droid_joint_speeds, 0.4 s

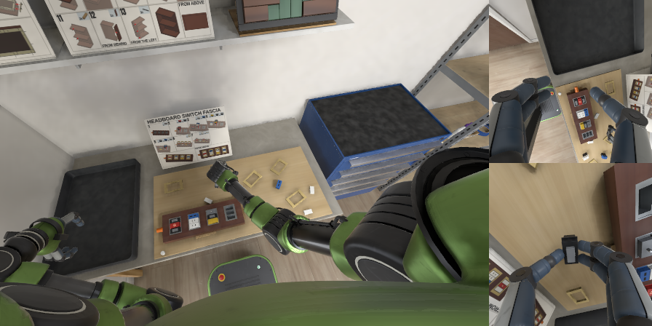R joints -28 14 68 -29 -52 -120, 555 2 93, 1 12 -99, -96 30 2, 19, tips 0 -18 145, 12 18 146, -12 18 146. L joints 59 -6 139 45 -102 121, 336 465 380, 20 14 -97, 93 -33 14, 59, tips 0 39 145, 12 -38 147, -12 -38 146. Torso joints 840. Base. Head -14 59. Camera 100 -15 1010, 50 -12 -86, -24 -97 0

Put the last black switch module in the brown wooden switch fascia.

[-0.30, -0.58, 0.78, 0.02, -0.24, -0.31, 0.97, 0.000, -0.005, 0.001, 0.000, 0.008, 0.003, 0.000, 0.006, 0.002, 0.00, 0.00, 0.00, 0.00, 0.00, 0.00, 0.53, 0.000, 0.000, 0.000, 0.000, 0.000, 0.000, 0.000, 0.000, 0.000, 0.000, 0.000, 0.000, 0.000, 0.00, 0.00]
